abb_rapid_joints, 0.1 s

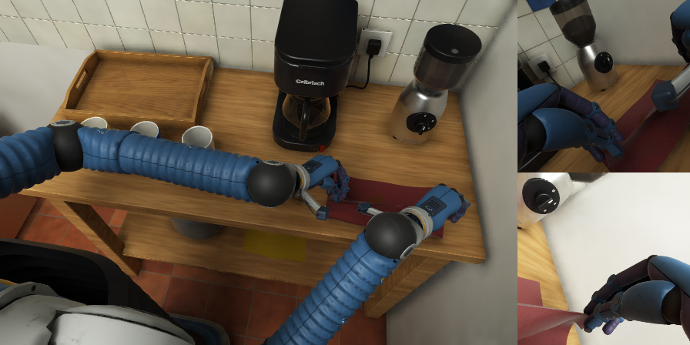R joints -4 4 42 128 -7 -57 -1, 454 -718 939, 27 -53 -80, 66 -51 56, 0, tips 14 35 144, 23 47 143, 6 44 142, -10 42 138. L joints 56 -8 -87 97 11 -69 87, 461 -484 937, 4 -45 -89, -89 40 -24, 0, tips 14 -35 144, 23 -46 143, 6 -48 143, -10 -42 138. Torso joints 473. Camera 29 -385 1667, 53 11 -84, 17 -99 -2
T_ROB_R: MoveAbsJ [-3.5,4.4,42.3,127.9,-7.1,-57.0,-1.1], vmax, fine, tool0;
T_ROB_R: g_MoveTo 0.0;
T_ROB_R: Set_thumb [13.6,34.9,143.9];
T_ROB_R: Set_index [23.0,46.7,143.4];
T_ROB_R: Set_middle [6.0,43.6,141.7];
T_ROB_R: Set_ring [-10.3,42.0,137.6];
T_ROB_L: MoveAbsJ [56.3,-8.1,-87.4,97.4,11.0,-68.9,87.3], vmax, fine, tool0;
T_ROB_L: g_MoveTo 0.0;
T_ROB_L: Set_thumb [14.0,-35.3,143.7];
T_ROB_L: Set_index [23.2,-46.2,143.4];
T_ROB_L: Set_middle [6.4,-48.0,143.5];
T_ROB_L: Set_ring [-10.3,-42.1,137.6];
Set_torso [472.9];

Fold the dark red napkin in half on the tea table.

T_ROB_R: MoveAbsJ [-3.7,7.7,40.3,126.4,-7.0,-61.1,0.2], vmax, fine, tool0;
T_ROB_R: g_MoveTo 0.6;
T_ROB_R: Set_thumb [15.5,47.8,142.8];
T_ROB_R: Set_index [20.6,37.3,139.1];
T_ROB_R: Set_middle [5.9,40.6,140.1];
T_ROB_L: MoveAbsJ [56.2,-8.3,-86.7,95.8,13.1,-68.5,87.0], vmax, fine, tool0;
T_ROB_L: Set_thumb [15.9,-48.8,142.5];
T_ROB_L: Set_index [20.4,-36.1,138.7];
T_ROB_L: Set_middle [5.5,-41.5,139.5];
T_ROB_L: Set_ring [-10.3,-42.0,137.6];
